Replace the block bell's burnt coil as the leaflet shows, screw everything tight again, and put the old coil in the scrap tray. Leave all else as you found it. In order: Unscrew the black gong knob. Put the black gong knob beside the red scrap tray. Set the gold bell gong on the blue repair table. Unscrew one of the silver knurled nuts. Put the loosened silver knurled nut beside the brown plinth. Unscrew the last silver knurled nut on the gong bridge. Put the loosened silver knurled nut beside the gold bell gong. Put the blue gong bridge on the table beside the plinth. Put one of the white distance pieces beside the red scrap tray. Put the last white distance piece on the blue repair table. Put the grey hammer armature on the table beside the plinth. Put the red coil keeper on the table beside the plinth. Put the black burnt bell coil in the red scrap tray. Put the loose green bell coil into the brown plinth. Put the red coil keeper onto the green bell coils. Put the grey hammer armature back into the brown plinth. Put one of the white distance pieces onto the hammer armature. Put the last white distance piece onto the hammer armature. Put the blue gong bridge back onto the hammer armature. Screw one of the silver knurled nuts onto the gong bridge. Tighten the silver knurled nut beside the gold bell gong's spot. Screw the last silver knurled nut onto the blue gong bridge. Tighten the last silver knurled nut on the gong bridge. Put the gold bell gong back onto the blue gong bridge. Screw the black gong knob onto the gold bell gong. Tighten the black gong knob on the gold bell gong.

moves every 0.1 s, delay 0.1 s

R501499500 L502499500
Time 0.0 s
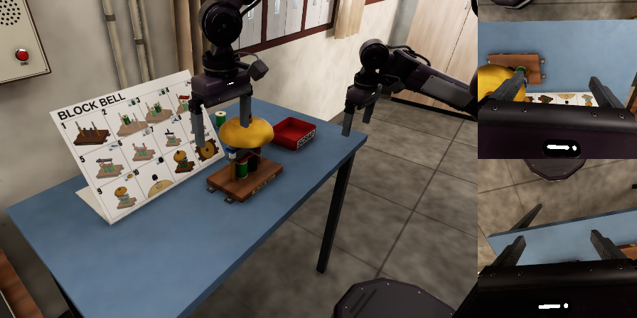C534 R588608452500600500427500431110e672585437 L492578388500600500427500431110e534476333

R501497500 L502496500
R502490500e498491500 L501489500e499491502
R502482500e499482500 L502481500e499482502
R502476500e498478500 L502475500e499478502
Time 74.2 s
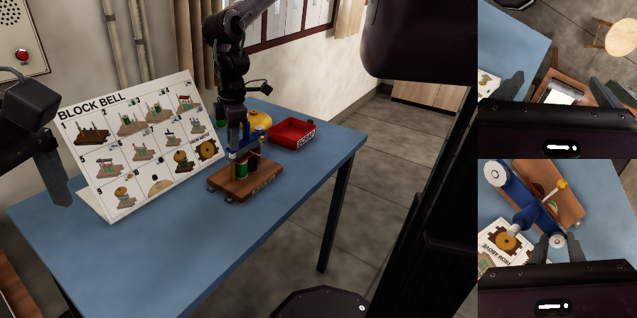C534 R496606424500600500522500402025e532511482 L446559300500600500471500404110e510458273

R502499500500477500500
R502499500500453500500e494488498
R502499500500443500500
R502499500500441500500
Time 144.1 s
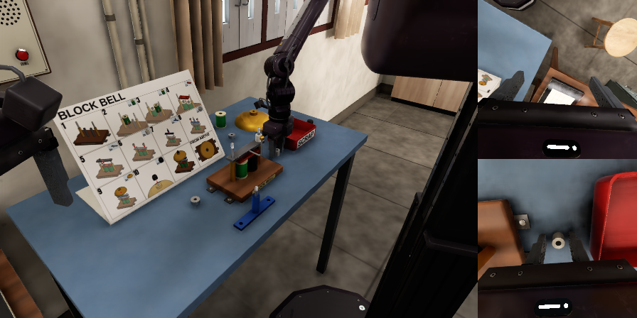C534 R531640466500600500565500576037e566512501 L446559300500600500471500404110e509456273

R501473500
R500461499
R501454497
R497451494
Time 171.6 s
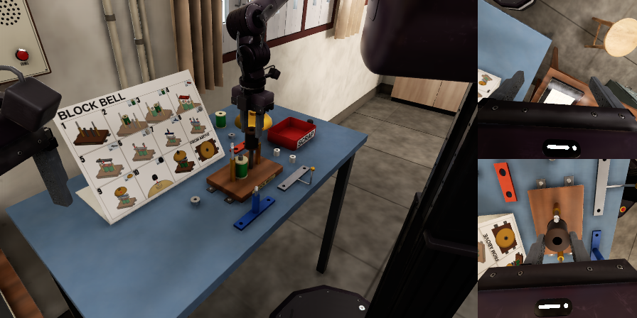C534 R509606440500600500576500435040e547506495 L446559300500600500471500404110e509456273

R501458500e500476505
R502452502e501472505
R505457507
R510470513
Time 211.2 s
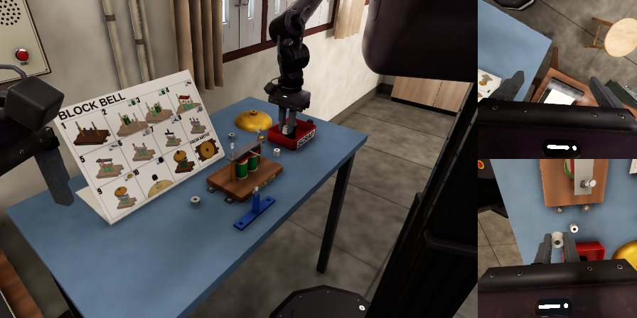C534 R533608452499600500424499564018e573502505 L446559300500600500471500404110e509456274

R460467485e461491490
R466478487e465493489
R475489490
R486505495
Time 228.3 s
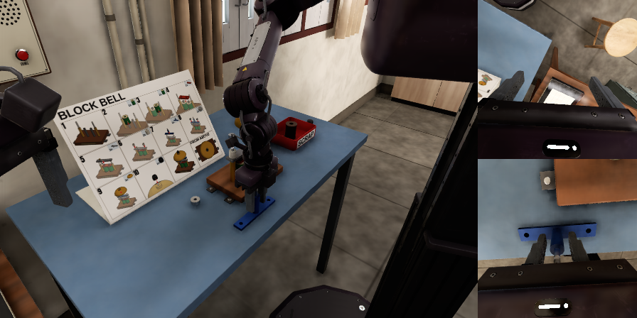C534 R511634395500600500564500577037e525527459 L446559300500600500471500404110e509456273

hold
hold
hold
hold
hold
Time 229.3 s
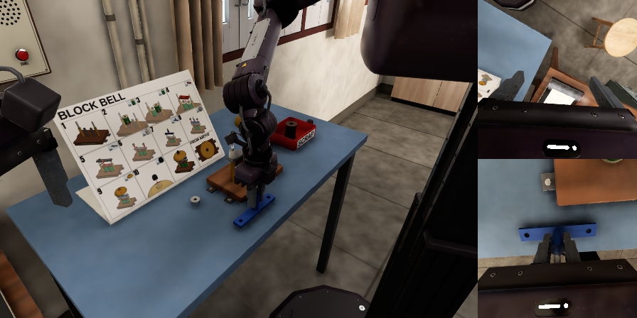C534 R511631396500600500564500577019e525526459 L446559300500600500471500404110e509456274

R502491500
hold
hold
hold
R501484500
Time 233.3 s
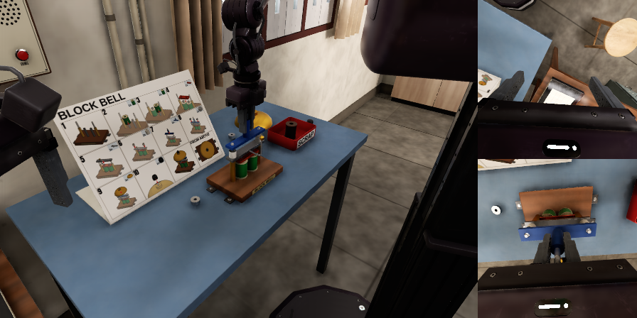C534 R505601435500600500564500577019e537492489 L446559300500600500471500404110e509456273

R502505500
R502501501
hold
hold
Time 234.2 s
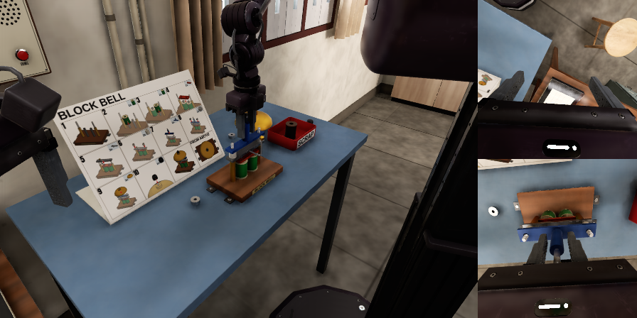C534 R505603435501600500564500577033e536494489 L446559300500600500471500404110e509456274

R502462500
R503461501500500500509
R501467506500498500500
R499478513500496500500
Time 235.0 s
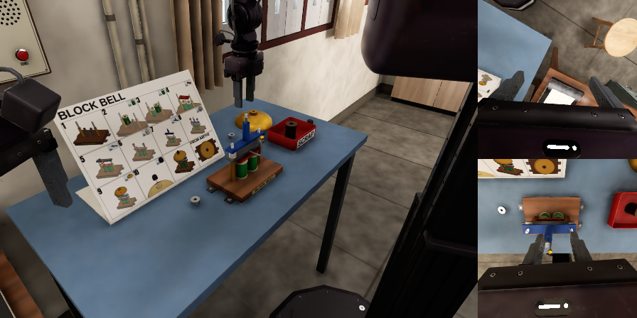C534 R503585445500600500558500582042e547484496 L446559300500600500471500404110e509456274

R492518550500493500500
R491520549500492500500
R490521548500492501500e509513505
R490523547500492501500e504515503
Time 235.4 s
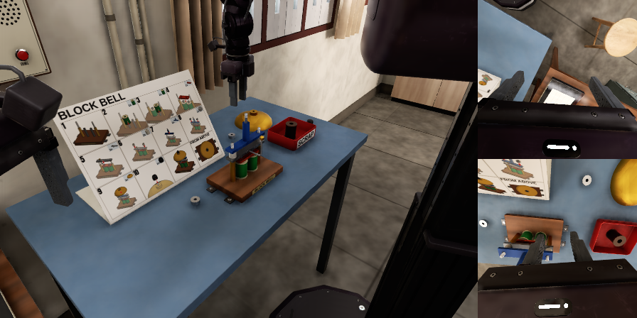C534 R499593467501600500548500588042e553486500 L446559300500600500471500404110e509456273

R491528544500492500500
R492533539500491501500
R494540532501491501500
R496543526501491501500
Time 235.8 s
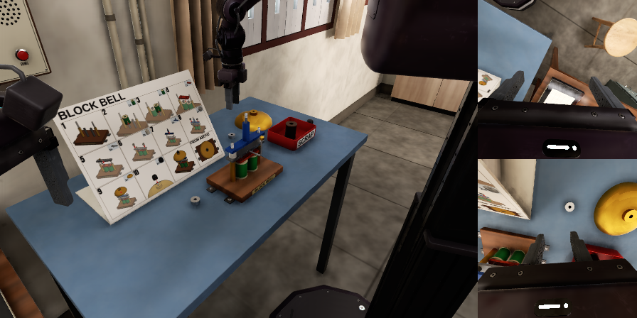C534 R494606486500600499536501593042e553492500 L446559300500600500471500404110e509456273

R498548518500491501500e484532488
R499549511500492501500
R501540505500495500500
R501527501501497500500
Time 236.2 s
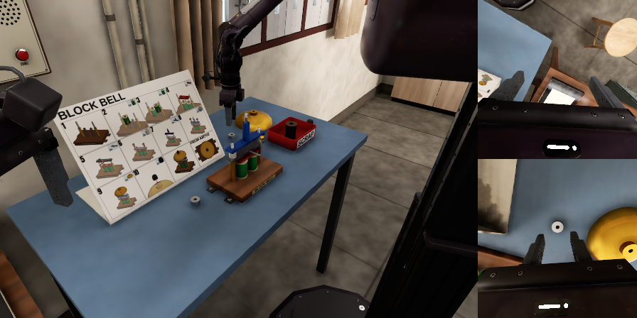C534 R493627495500600499524501597042e547505495 L446559300500600500471500404110e509456273

R501514499
hold
hold
hold
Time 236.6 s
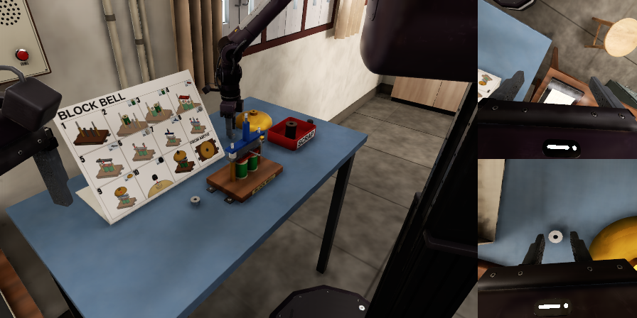C534 R493635496501600500521500598042e544510492 L446559300500600500471500404110e509456273

hold
R502506499
R502512498
R502511498
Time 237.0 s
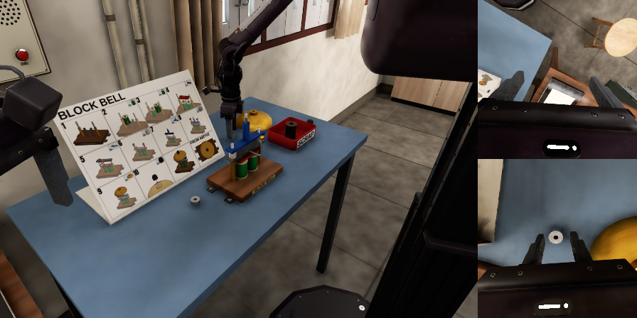C534 R493636495501600500521500598042e544511492 L446559300500600500471500404110e509456273

R501507499
R502503500
hold
R501499500500500501473
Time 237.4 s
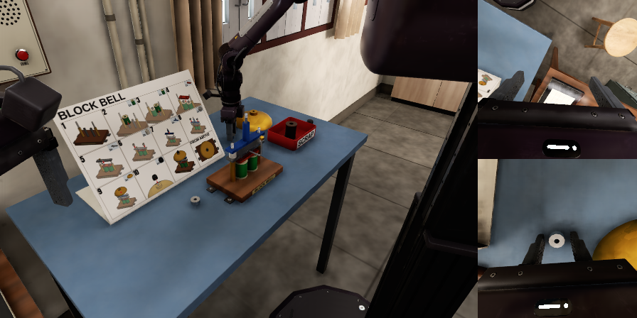C534 R493639495501600500521500598042e543513490 L446559300500600500471500404110e509456273

hold
hold
hold
hold
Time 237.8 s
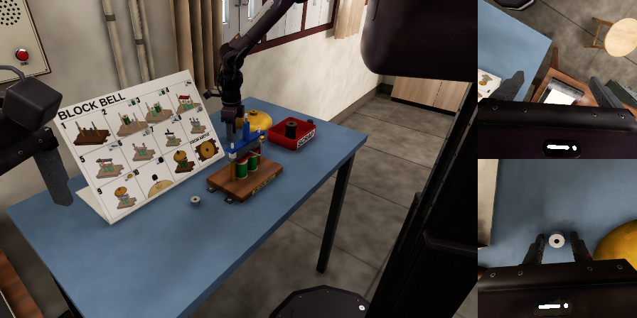C534 R493639495500600500521500598040e544513490 L446559300500600500471500404110e509456273

hold
hold
hold
R502498500
R501493500
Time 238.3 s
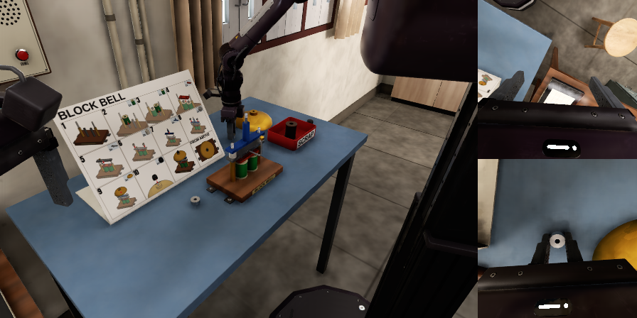C534 R493639495500600500521500598024e544513490 L446559300500600500471500404110e509456273

R501488500
R501486499
R502488499
R501493500
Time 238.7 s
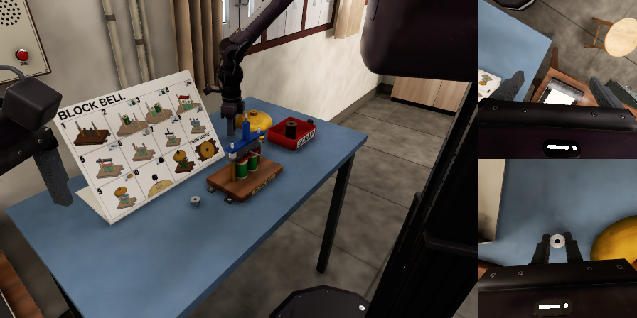C534 R493635495500600500521500598024e545510492 L446559300500600500471500404110e509456273

hold
hold
R506487497500494500500
R511474494500488500500
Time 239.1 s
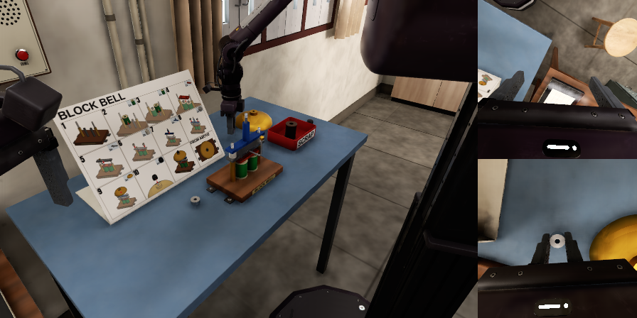C534 R493633495500600500520500598024e545509493 L446559300500600500471500404110e509456273

R515462492500483500500e519477516
R518455490500479500500e522475516
R519452489499478499500e528479515
R519453488499478499500e527481512
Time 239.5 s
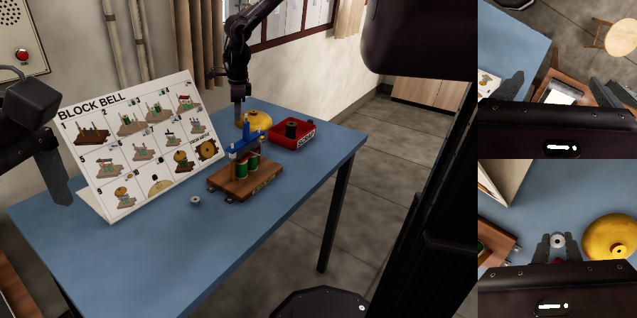C534 R500616491499600500492499600024e554499500 L446559300500600500471500404110e509456273

R520453488500477499500e527481510
R519451487500477500500
R520453487500477499500
R519453488500477499500
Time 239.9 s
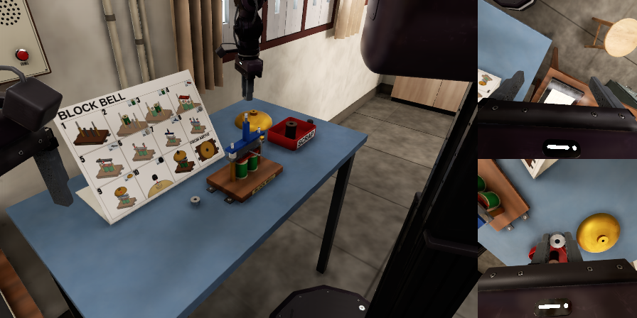C534 R508595485499600500459499591024e569490505 L446559300500600500471500404110e509456274

R519454488500477499500
R518456485499476499500e517487501
R516458479499474499500e510487500
R513461472500473499500e501488499
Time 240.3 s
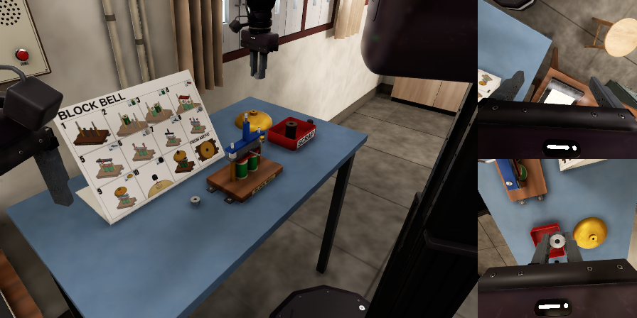C534 R515575479499600500429500570024e579485507 L446559300500600500471500404110e509456274

R507471465500474499500
R502483461500476499500
R498495460500478499500
R496506460500479500500
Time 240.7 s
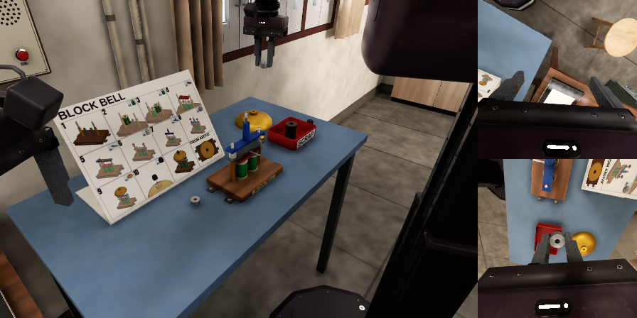C534 R517565464500600501408500539024e577480506 L446559300500600500471500404110e509456274

R496520463499475500500
R497533467499471500500
R498542477499471501500
R499547486499473501500
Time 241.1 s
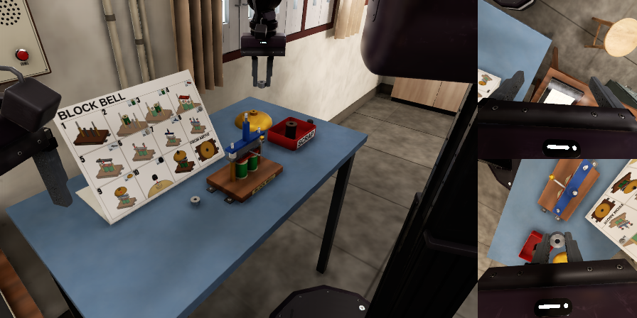C534 R515576448501600500400501499024e560480502 L446559300500600500471500404110e509456274

R500549493500476500500
R501547498500479501500
R501536501500486501500
R501523502500493501500
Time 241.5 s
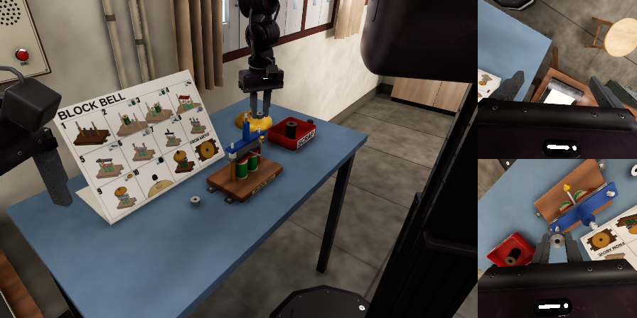C534 R515597445501600500406501466024e550489499 L446559300500600500471500404110e509456274

R501511501
R501503501
R502499501500500500500
hold
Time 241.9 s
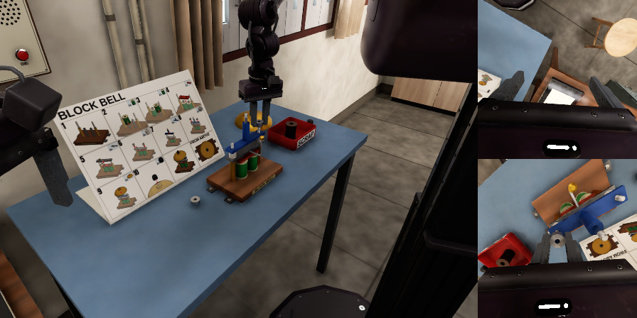C534 R515601445500600500407500462024e549492498 L446559300500600500471500404110e509456273

R501500501
R501502501
R502503500
R502503500
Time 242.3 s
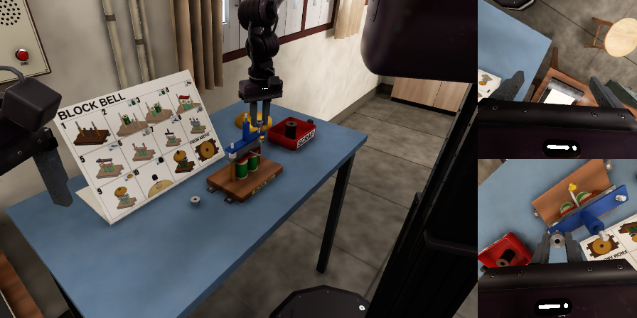C534 R515602445500600500408500462024e549492498 L446559300500600500471500404110e509456274

R501503501
R501504501e496499498
R501505501
hold
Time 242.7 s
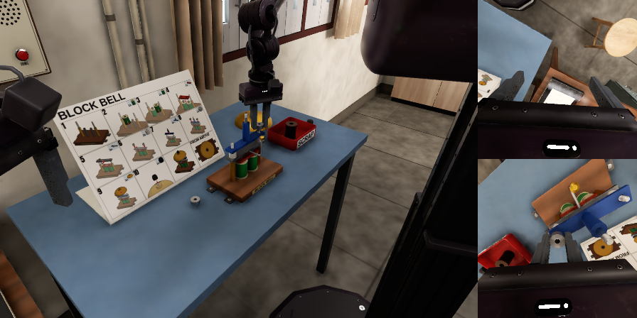C534 R515603446500600500408500462024e548492497 L446559300500600500471500404110e509456274

hold
hold
R501503500
R502505500500504500500
R502504500500523500500
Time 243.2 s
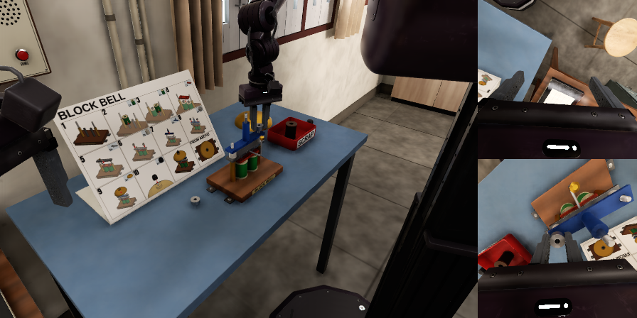C534 R515605446500600500408500462024e548493497 L446559300500600500471500404110e509456274

R501502501500544500500
R501502501500554500500
R501502501500556500500
R502502501500556500500e504508502
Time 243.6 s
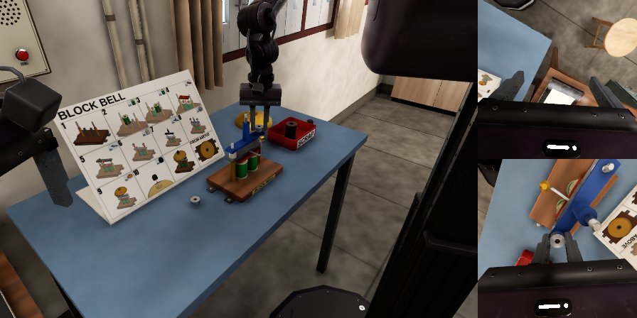C534 R515605445500600500401500516024e549496498 L446559300500600500471500404110e509456274

R502502501500557501500
R502502501500557500500
R502502501500556500500
R502501501500556500490
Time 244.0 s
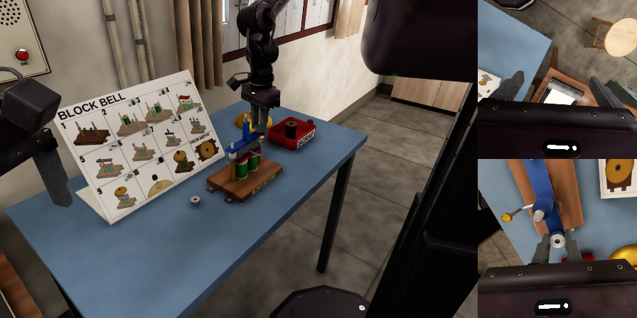C534 R515605446500600500447500585023e552500499 L446559300500600500471500404110e509456274

R502501500500556500500e502506500
R503502500500556500500
R502502500500556500500
R502502500500556500500
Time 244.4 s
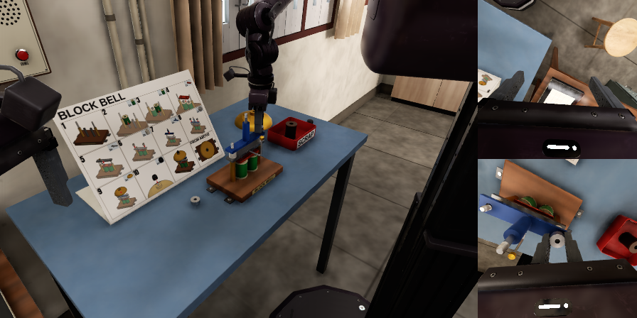C534 R515605446500600500528500596023e554503499 L446559300500600500471500404110e509456274

R502502500500556500500e502507500
R502502499500556500500
R502502499500556500500
R502501499500556500500
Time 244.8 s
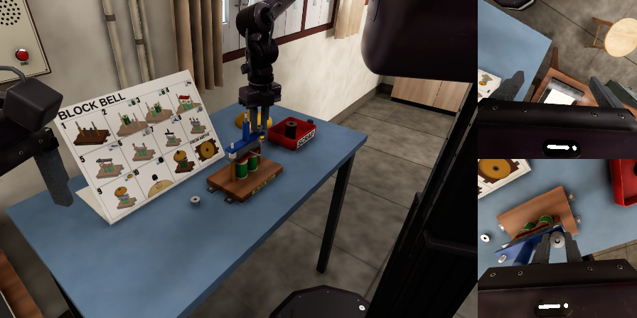C534 R515605446500600500590500543023e556506499 L446559300500600500471500404110e509456274

R502501499500556500500e502506499
R502502499500556500500
R501502499500556500500
R501502499500556500500
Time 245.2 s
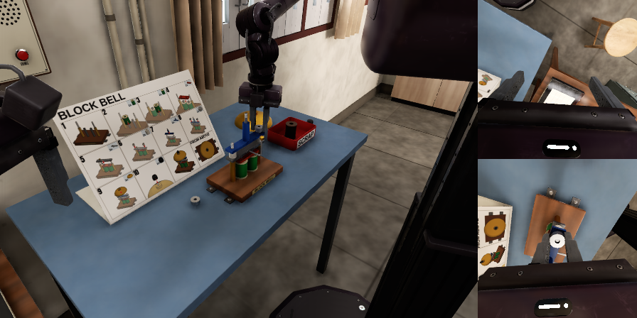C534 R515605446500600500592500461023e558509499 L446559300500600500471500404110e509456274

R501502499500556500500e500505499
R501502499500556500500
R501502499500556500500
R501502500500556500500
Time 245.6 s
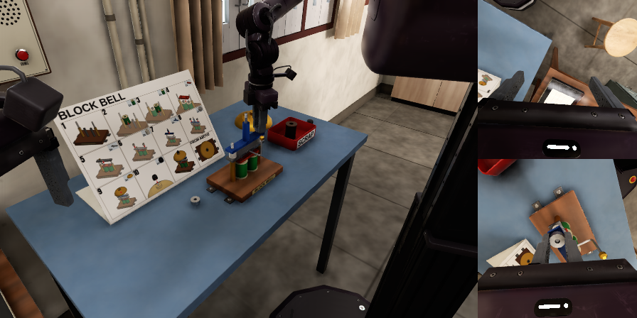C534 R515605446500600500532500405023e559511499 L446559300500600500471500404110e509456274

R501502500500554500514
R501502500500538500513
R501502500500520500500e498500499
R501501500500509500500
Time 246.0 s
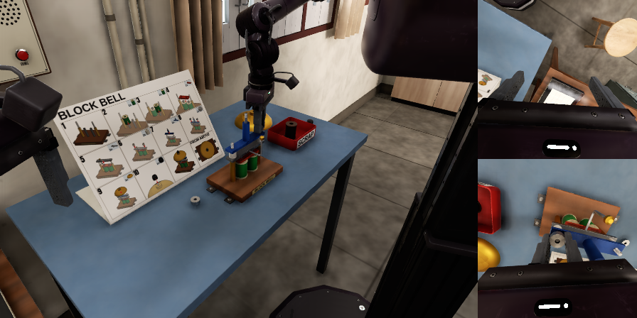C534 R515605445500600500460500408023e561514499 L446559300500600500471500404110e509456274

hold
hold
hold
hold
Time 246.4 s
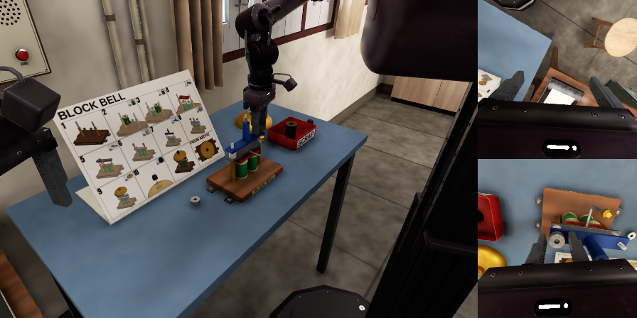C534 R515606445500600500453500412036e560514499 L446559300500600500471500404110e509456274

hold
R501500501
hold
hold
